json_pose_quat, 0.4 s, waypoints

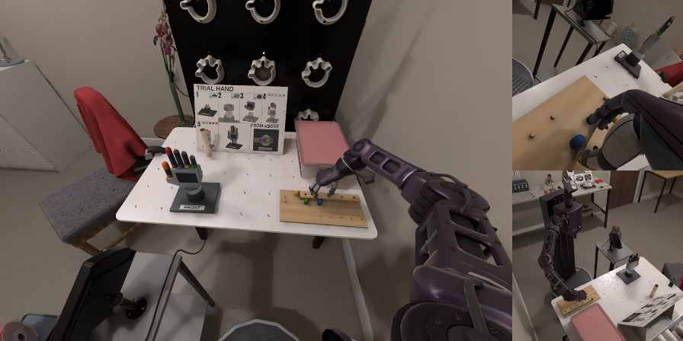R 479 -350 57, -9 2 -100, 20 98 0, 35, tips 13 15 105, 20 63 106, 5 63 105, -9 34 55, -18 32 50. Base. Head -14 46. Camera 129 -22 613, 68 -16 -72, -24 -97 0
{"arm": {"position": [0.479, -0.350, 0.057], "rotation": [0.043, -0.100, -0.994, -0.003], "gripper": 0.035, "thumb": [0.013, 0.015, 0.105], "index": [0.020, 0.063, 0.106], "middle": [0.005, 0.063, 0.105], "ring": [-0.009, 0.034, 0.055], "little": [-0.018, 0.032, 0.050]}, "base": [0.000, 0.000, 0.000], "head": [-0.239, 0.800]}

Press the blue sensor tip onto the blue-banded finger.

{"arm": {"position": [0.476, -0.350, 0.043], "rotation": [0.048, -0.114, -0.992, -0.003], "gripper": 0.026, "thumb": [0.013, 0.020, 0.105], "index": [0.020, 0.056, 0.106], "middle": [0.005, 0.058, 0.105], "ring": [-0.009, 0.034, 0.056], "little": [-0.017, 0.032, 0.050]}}
